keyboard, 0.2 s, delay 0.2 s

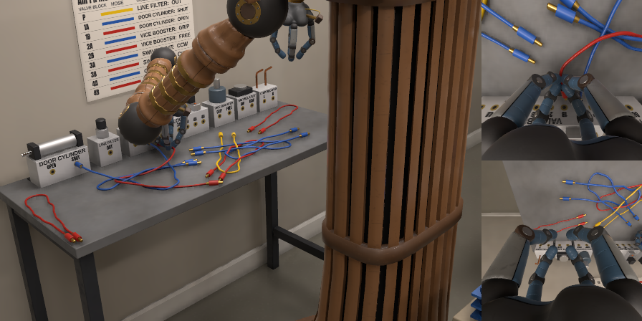R 151 492 2033, -8 99 8, -100 -8 4, 33, tips 0 -26 178, 26 0 179, 0 26 179, -26 0 179. L -269 728 1842, -4 100 4, -4 4 -100, 3, tips 0 10 179, 11 -2 180, 0 -13 178, -11 2 172. Base. Camera 766, -2 40 92, 100 4 0

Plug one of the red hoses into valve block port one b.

L> a5 r6 w5 e4 x3
